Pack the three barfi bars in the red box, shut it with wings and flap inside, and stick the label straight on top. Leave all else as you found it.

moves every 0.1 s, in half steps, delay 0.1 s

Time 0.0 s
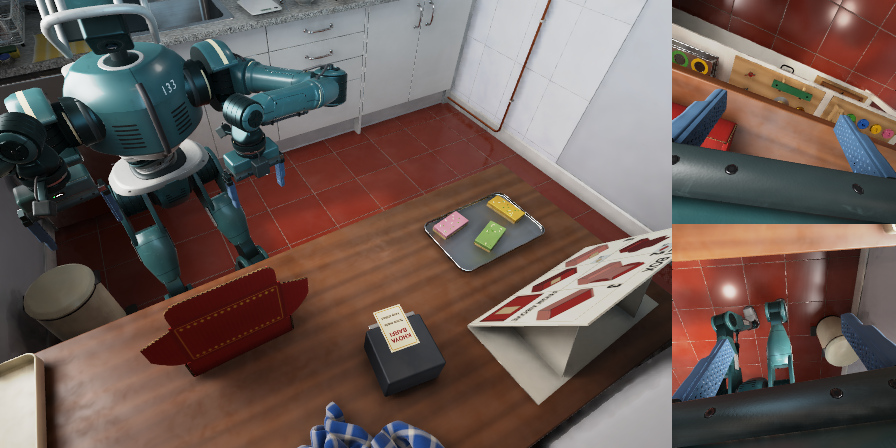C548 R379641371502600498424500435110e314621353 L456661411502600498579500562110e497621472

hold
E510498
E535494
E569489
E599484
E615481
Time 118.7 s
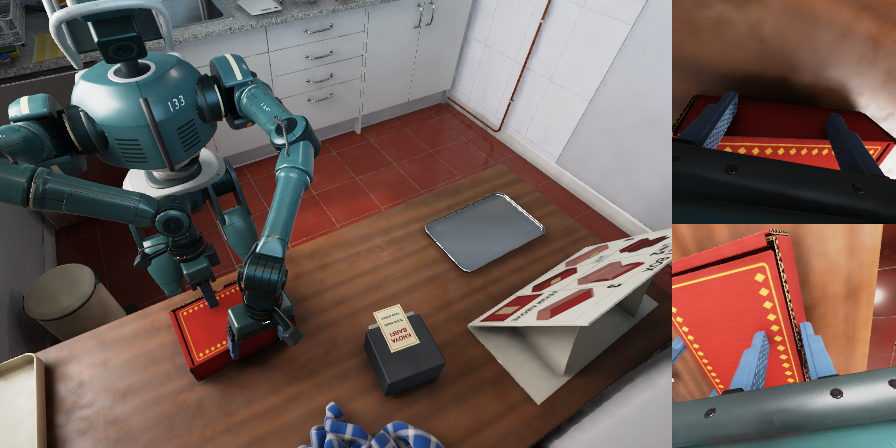C548 R435679355511597477446525580033e361591357 L461688332481598491416479449090e480618410

R505496491
hold
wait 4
R501498498498500499505
R499498502498500499515
R497498505
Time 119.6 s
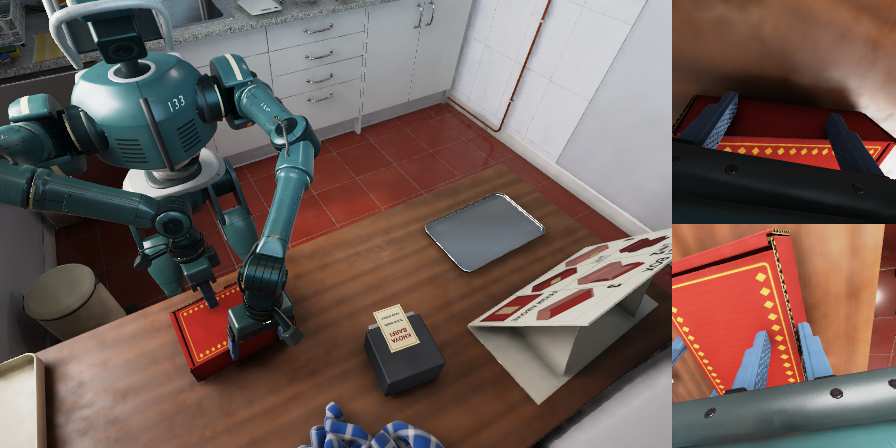C548 R436678354511597477446525580035e361591357 L461688332481598491417479449090e480618410

R496500507
R497498505
R499494502
R500490500
R500490500
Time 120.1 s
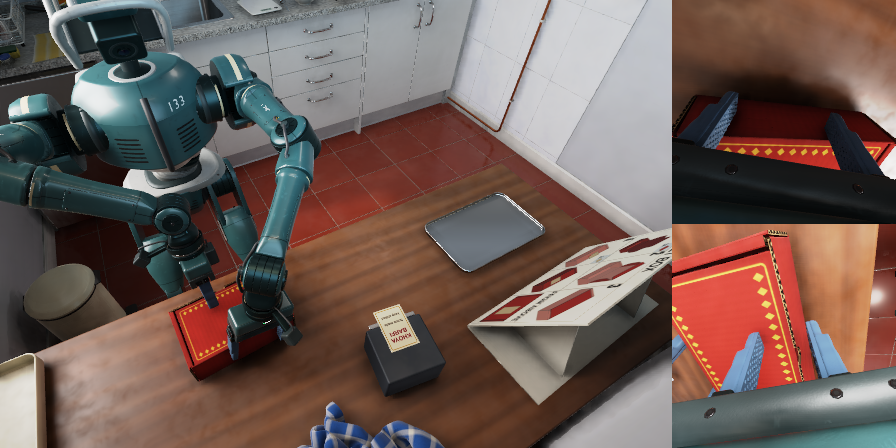C548 R435678356511597477446525580045e361591357 L461688332481598491416479449090e480618410

R500490500e499488506
R502490501
R502490501
R500490500
hold
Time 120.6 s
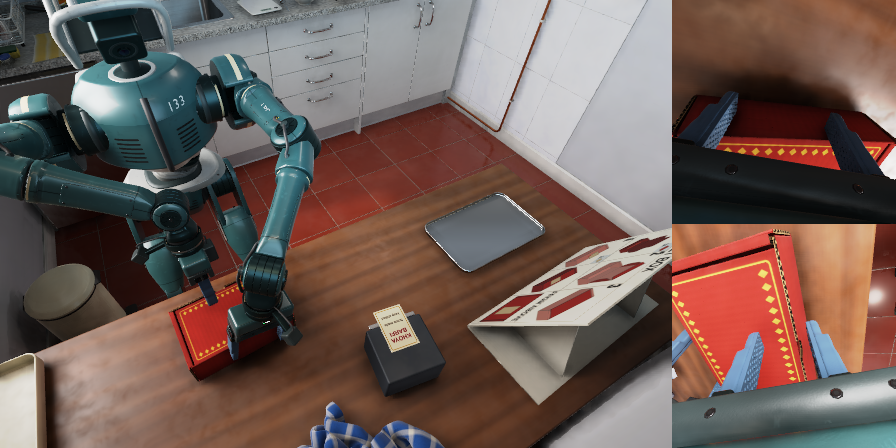C548 R435675356511597477446525580045e360589358 L461688332481598491416479449090e480618410

hold
hold
R500490500500500500497 L505494496
R498476499500500500489 L507484490500500500493
R496460495 L511470488
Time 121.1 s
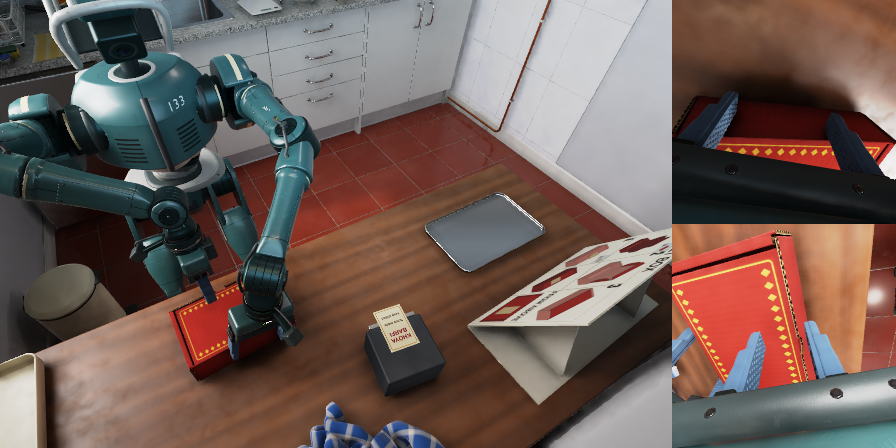C548 R435672355511597477446525580034e359588359 L462687331481598491416479449084e479618410

R490452493500500500491 L515458490500500500486
R484458487505500503500 L522444498
R478472477512500507492 L528436506500500500485
R471482464516500508500 L535438514
R466486450516500508492 L537444520500500500482
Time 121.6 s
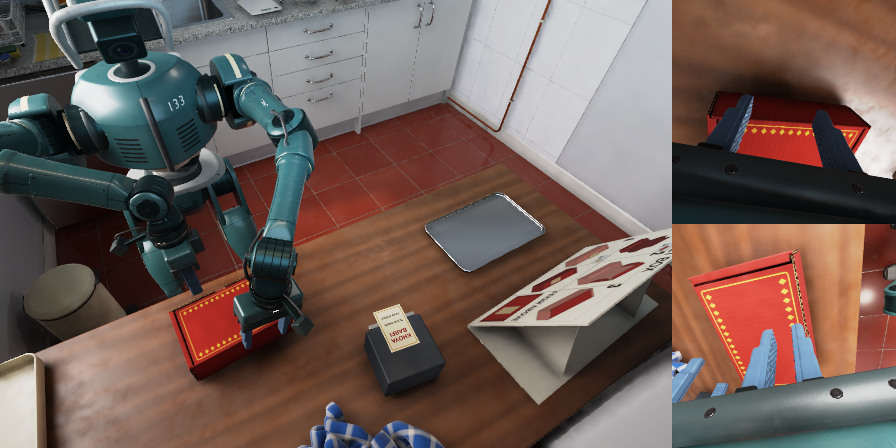C548 R430663350507598484445517582017e352587357 L468673331481598491417479449059e480612411

R460490435515500510500 L542450527
R456496425515500510491 L547456532500500500482
R454498421513500509500 L549464535
R456498425510500507500 L546472536502500501493
R468498442506500506500e492512494 L536480530
